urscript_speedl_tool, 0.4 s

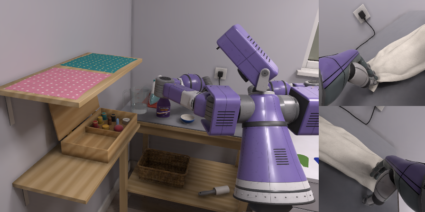R 553 658 1425, 0 100 -1, 23 1 97, 56, tips 15 12 124, 21 82 126, 4 82 125, -13 83 121. L 321 627 1491, 2 99 11, -17 11 -98, 0, tips 14 -41 125, 22 -48 125, 8 -49 126, -13 -47 122. Base. Camera 676, 2 40 92, 100 -6 0

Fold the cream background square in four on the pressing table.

speedl(in_tool([0.000, 0.001, 0.009, 0.00, 0.00, 0.00]), a=5) # right
rq_move(107) # right
set_thumb([0.000, 0.000, 0.000]) # right
set_index([0.000, 0.000, 0.000]) # right
set_middle([0.000, 0.000, 0.000]) # right
set_ring([0.000, 0.000, 0.000]) # right
speedl(in_tool([0.000, 0.000, 0.000, 0.00, 0.00, 0.00]), a=5) # left
rq_move(255) # left
set_thumb([0.000, 0.000, 0.000]) # left
set_index([0.000, 0.000, 0.000]) # left
set_middle([0.000, 0.000, 0.000]) # left
set_ring([0.000, 0.000, 0.000]) # left
set_base([0.000, 0.000, 0.000])
